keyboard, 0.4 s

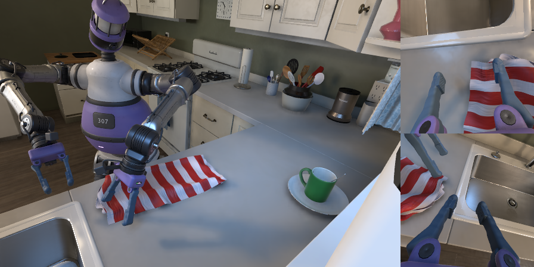R -378 469 488, 54 54 -65, -77 0 -64, 41. L -198 500 437, -32 88 -34, -73 0 68, 98. Camera 1471, 3 49 87, 100 -7 0

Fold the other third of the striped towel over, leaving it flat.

L> d1 f1 w3 q9 x9
